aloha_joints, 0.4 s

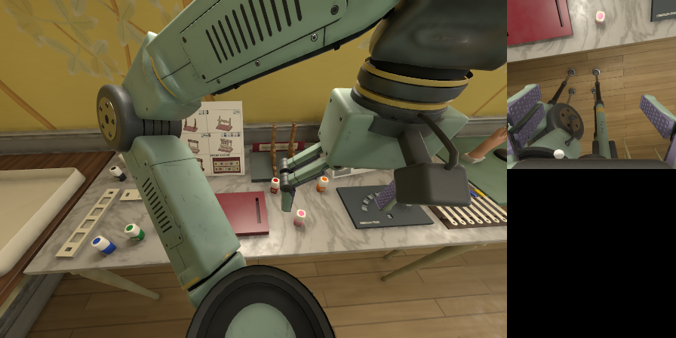R joints -44 114 30 125 30 115 71, 381 -93 343, 0 0 -100, 0 -100 0, 120. Torso joints 618. Base. Camera 236 7 549, 70 6 -71, 9 -100 0
[-0.769, 1.982, 0.521, 2.178, 0.528, 2.009, 1.240, 1.00, 0.618, 0.000, 0.000, 0.000]

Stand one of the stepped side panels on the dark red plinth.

[-0.858, 1.943, 0.682, 2.118, 0.707, 2.014, 1.481, 0.63, 0.618, 0.000, 0.000, 0.000]
